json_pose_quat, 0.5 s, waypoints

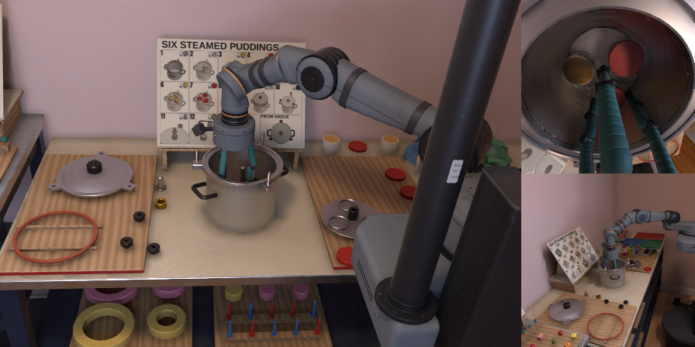R 556 377 73, 0 0 -100, -90 -44 0, 70. Base. Camera -600 474 864, 83 -12 -54, -10 -99 7
{"arm": {"position": [0.556, 0.377, 0.073], "rotation": [0.000, 0.849, -0.528, 0.001], "gripper": 0.070}, "base": [0.000, 0.000, 0.000]}

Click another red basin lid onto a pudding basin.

{"arm": {"position": [0.556, 0.377, 0.070], "gripper": 0.067}}
